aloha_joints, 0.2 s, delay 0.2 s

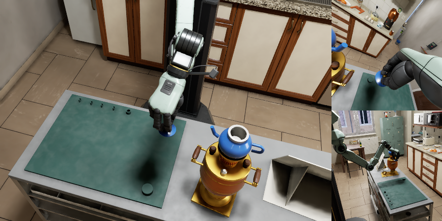R joints -17 40 104 -19 -105 19, 720 145 325, 6 0 -100, 97 -22 6, 5, tips 20 39 149, 31 63 150, 8 64 149, -13 52 67. Torso joints 691. Base. Camera 1274 298 1093, -61 -18 -77, -33 94 4
[-0.296, 0.690, 1.809, -0.331, -1.840, 0.330, 0.04, 0.020, 0.039, 0.149, 0.031, 0.063, 0.150, 0.008, 0.064, 0.149, -0.013, 0.052, 0.067, 0.691, 0.000, 0.000, 0.000]

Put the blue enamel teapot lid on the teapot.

[-0.352, 0.832, 1.700, -0.351, -1.862, 0.334, 0.00, 0.021, 0.046, 0.147, 0.029, 0.056, 0.147, 0.008, 0.064, 0.149, -0.013, 0.052, 0.067, 0.691, 0.000, 0.000, 0.000]
